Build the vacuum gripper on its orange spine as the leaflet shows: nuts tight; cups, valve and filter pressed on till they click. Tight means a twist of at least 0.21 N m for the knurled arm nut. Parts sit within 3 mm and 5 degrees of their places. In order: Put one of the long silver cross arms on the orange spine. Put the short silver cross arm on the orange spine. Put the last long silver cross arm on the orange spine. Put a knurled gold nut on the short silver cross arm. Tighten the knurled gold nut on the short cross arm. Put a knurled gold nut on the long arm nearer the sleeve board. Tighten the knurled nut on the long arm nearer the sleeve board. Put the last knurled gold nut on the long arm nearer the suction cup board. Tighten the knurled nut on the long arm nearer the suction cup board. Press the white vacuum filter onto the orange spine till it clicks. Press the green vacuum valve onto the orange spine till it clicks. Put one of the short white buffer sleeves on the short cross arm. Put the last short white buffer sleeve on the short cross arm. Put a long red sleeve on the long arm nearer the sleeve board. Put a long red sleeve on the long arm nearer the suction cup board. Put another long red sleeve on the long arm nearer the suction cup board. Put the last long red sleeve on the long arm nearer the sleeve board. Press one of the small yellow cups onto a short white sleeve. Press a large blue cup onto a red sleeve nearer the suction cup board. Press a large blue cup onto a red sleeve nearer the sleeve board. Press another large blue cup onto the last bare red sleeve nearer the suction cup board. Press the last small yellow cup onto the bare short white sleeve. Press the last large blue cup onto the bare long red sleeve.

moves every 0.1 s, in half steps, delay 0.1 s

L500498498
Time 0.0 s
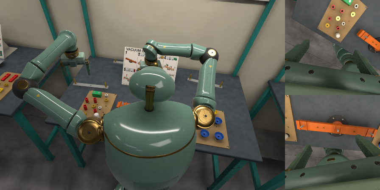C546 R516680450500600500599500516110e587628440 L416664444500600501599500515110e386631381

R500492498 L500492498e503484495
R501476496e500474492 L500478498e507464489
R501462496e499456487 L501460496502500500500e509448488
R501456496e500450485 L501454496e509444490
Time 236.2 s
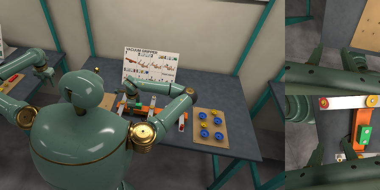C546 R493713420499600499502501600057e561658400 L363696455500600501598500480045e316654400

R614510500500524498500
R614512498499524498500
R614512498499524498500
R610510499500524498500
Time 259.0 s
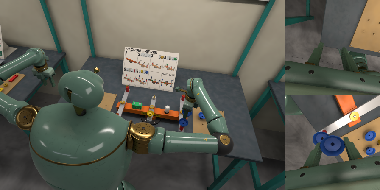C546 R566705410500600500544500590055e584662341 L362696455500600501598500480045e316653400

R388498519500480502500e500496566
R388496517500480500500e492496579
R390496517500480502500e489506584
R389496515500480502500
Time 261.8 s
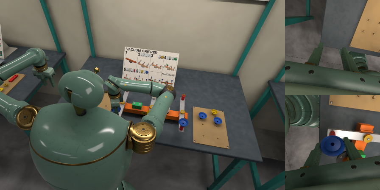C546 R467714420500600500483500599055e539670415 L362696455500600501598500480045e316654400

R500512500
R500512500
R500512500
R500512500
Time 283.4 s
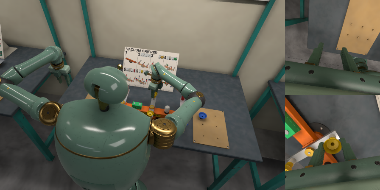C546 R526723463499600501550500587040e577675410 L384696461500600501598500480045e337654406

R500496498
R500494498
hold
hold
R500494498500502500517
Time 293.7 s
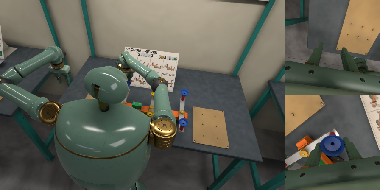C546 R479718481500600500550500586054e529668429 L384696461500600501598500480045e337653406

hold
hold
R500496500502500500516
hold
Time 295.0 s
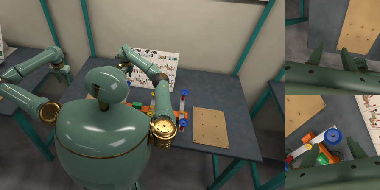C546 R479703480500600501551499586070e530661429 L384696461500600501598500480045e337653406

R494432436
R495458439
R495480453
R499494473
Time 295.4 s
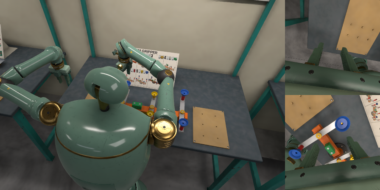C546 R477690469500600502550499586070e535654428 L384696461500600501598500480045e337654406

hold
hold
hold
R499500498
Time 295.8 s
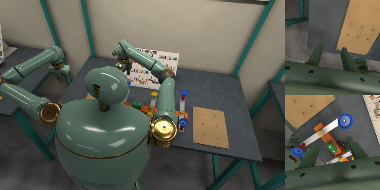C546 R477690467500600501551499586070e537654428 L384696461500600501598500480045e337654406

hold
hold
hold
hold
hold
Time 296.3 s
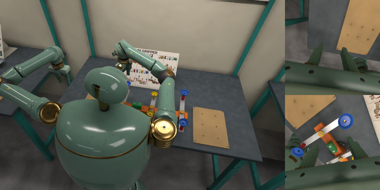C546 R477690467500600501551500586070e536654428 L384696461500600501598500480045e337654406

hold
hold
hold
hold
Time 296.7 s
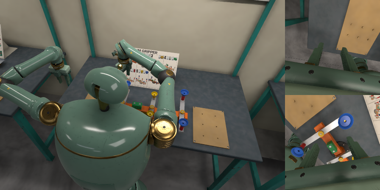C546 R477690467500600501550500586070e536654428 L384696461500600501598500480045e337654406

done
